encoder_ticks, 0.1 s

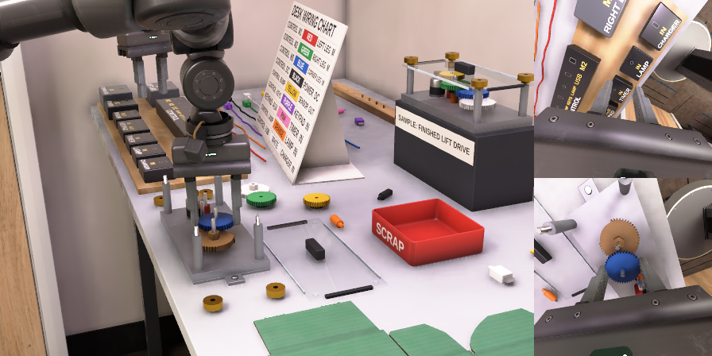R joints 106 35 -116 121 -69 3 -84, 453 -247 851, 0 0 -100, -97 23 0, 51. L joints 120 29 -111 125 -70 18 -66, 434 192 953, 0 0 -100, -94 -33 0, 35. Torso joints 655. Base. Camera 251 -1207 1272, 27 90 -35, 95 -30 -3
3256,2450,727,3419,1259,2083,1092,51,3409,2375,788,3475,1250,2248,1299,35,655,0,0,2048

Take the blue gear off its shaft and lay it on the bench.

3263,2451,730,3420,1256,2090,1093,46,3409,2375,788,3475,1250,2248,1299,35,655,0,0,2048
